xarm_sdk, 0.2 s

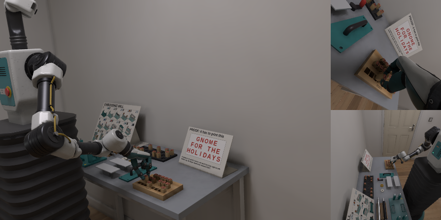R 244 -415 68, -3 -34 -94, 100 -10 0, 5, tips 15 32 124, 16 60 125, 7 45 63, -10 43 55, -22 42 51. Base. Camera -597 -1271 595, 75 63 -20, 63 -77 -8
arm.set_servo_cartesian([244.4, -415.4, 67.6, 180.0, 20.1, 84.5])
arm.set_gripper_position(45)
arm.move_thumb(15.1, 32.5, 123.9)
arm.move_index(15.6, 59.8, 125.3)
arm.move_middle(6.9, 45.4, 62.7)
arm.move_ring(-10.4, 43.3, 55.4)
arm.move_little(-22.1, 42.3, 50.5)
base.move(0.0, 0.0, 0.0)

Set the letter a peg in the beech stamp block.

arm.set_servo_cartesian([243.6, -413.4, 60.6, 180.0, 20.1, 84.4])
arm.set_gripper_position(0)
arm.move_thumb(17.0, 49.7, 118.3)
arm.move_index(18.7, 43.7, 119.3)
arm.move_middle(6.8, 44.6, 63.5)
arm.move_ring(-10.6, 43.6, 55.3)
arm.move_little(-21.6, 42.3, 50.4)
base.move(-0.1, 0.1, 0.0)
